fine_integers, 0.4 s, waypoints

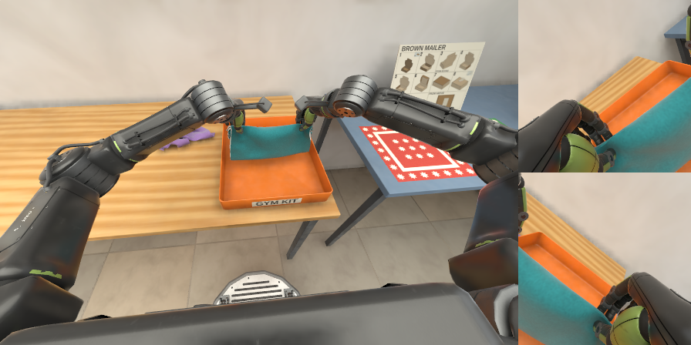R 557 -189 170, 18 9 -98, 98 11 19, 7, tips 17 39 123, 21 61 126, 4 60 125, -12 55 122, -27 56 109. L 559 12 171, 18 -8 -98, -97 12 -19, 9, tips 17 -39 122, 21 -63 125, 4 -63 125, -12 -59 122, -28 -60 109. Base. Head -5 52. Camera 98 -8 526, 61 -5 -79, -9 -100 0
55673,-18904,16981,20235,22856,2876,664,1667,3900,12274,2056,6118,12571,386,6010,12477,-1249,5488,12199,-2721,5647,10883,55892,1195,17125,-20158,22820,-2834,927,1656,-3851,12225,2132,-6269,12503,402,-6286,12478,-1243,-5860,12194,-2793,-5999,10934,0,0,0,-887,9061

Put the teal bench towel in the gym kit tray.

58512,-18992,10922,19387,22020,4317,0,1674,5361,11678,2014,4915,12165,431,5591,12342,-1246,5452,12189,-2715,5643,10885,58696,1327,10969,-19335,21919,-4330,7,1664,-5133,11733,2080,-5274,12184,438,-5886,12352,-1205,-5833,12133,-2787,-5995,10936,-4,-3,1,-889,9060
